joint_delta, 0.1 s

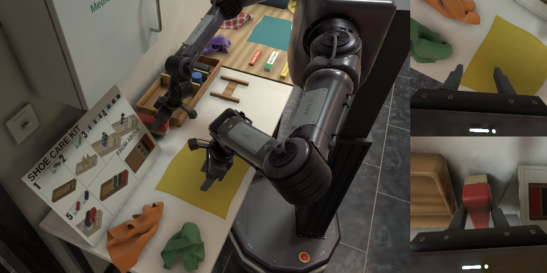R joints 63 12 -98 69 -49 -46 145, 567 -21 824, 49 -8 -87, 16 99 0, 43. L joints 76 75 -115 130 -45 -43 -45, 353 264 894, 34 4 -94, 10 -99 0, 59. Torso joints 822. Base. Camera 280 893 1781, 8 -67 -74, -99 -12 0

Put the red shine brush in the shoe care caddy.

R503516524544458476526492 B500500500
